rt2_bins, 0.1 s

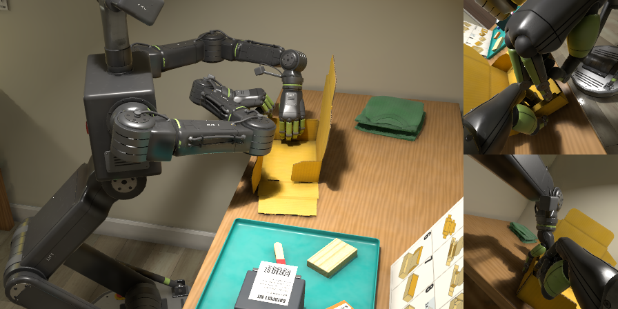R 437 144 926, 57 3 -82, 82 -12 56, 0, tips 21 44 81, 17 51 125, 6 44 75, -10 40 67, -23 39 60. L 489 135 865, 3 17 -98, 26 95 17, 6, tips 15 -36 123, 21 -57 125, 4 -59 124, -13 -58 121, -27 -56 109. Base. Camera 67 -1422 1732, 14 85 -50, 98 -17 -2

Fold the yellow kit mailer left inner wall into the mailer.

0 128 128 128 128 128 128 255 128 128 128 129 127 127 128 128 128 128 128 128 128 128 128 128 128 128 128 128 128 255 128 126 126 128 130 127 128 129 128 128 128 128 128 128 128 128 128 128
